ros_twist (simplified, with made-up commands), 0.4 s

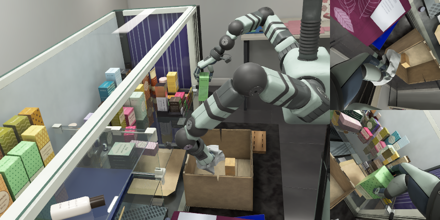R 465 -231 464, 11 1 -99, 97 20 11, 38, tips 14 13 105, 17 64 105, 3 64 105, -10 63 102. L 420 213 362, -4 -94 -34, 45 -32 84, 0, tips 8 -39 103, 18 -39 104, 3 -46 109, -10 -38 102. Base. Camera 269 1230 1093, 24 -85 -46, -97 -21 -11

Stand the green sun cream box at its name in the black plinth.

right_twist: {linear: {x: 0.199, y: -0.040, z: 0.017}, angular: {x: 0.14, y: -0.04, z: -0.32}}
right_gripper: {position: 0.023}
right_thumb: {thumb_x: 0.000, thumb_y: 0.000, thumb_z: 0.000}
right_index: {index_x: 0.000, index_y: 0.000, index_z: 0.000}
right_middle: {middle_x: 0.000, middle_y: 0.000, middle_z: 0.000}
right_ring: {ring_x: 0.000, ring_y: 0.000, ring_z: 0.000}
left_twist: {linear: {x: -0.007, y: 0.025, z: -0.005}, angular: {x: 0.07, y: 0.17, z: 0.24}}
left_gripper: {position: 0.000}
left_thumb: {thumb_x: 0.000, thumb_y: 0.000, thumb_z: 0.000}
left_index: {index_x: 0.000, index_y: 0.000, index_z: 0.000}
left_middle: {middle_x: 0.000, middle_y: 0.000, middle_z: 0.000}
left_ring: {ring_x: 0.000, ring_y: 0.000, ring_z: 0.000}
cmd_vel: {linear: {x: 0.000, y: 0.000}, angular: {z: 0.000}}
